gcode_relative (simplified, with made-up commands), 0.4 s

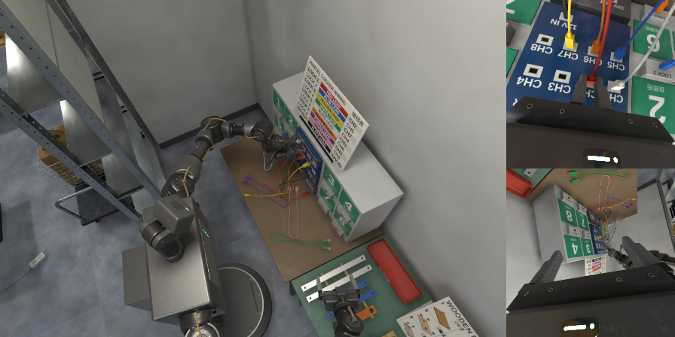R 540 -171 400, 18 80 -57, -98 22 0, 110. L 624 455 324, 67 11 -73, -16 99 0, 15. Base. Camera 308 -338 1643, 5 50 -86, 96 -26 -10

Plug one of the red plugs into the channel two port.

T2 G91 G1 X-3.1 Y0.0 Z-1.1 A0.0 B0.0 C0.0 S0.0
M100 (base) 0.3 0.0 0.0
